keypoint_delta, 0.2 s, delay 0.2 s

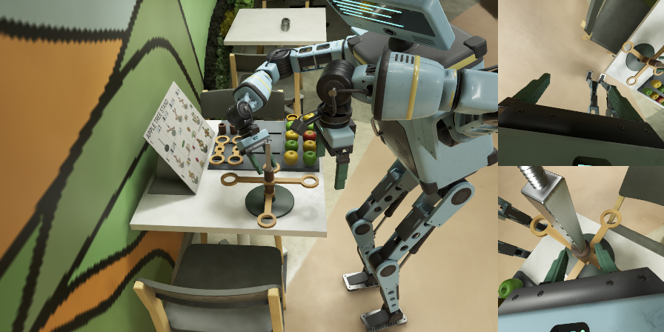R 14 866 1098, 42 74 -52, -78 0 -62, 50. L 150 572 717, 0 100 0, -20 0 98, 110. Base. Camera 1749, -3 61 79, 100 5 0

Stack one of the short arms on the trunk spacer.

R474497587487499477466500493 L500500500 B500500500
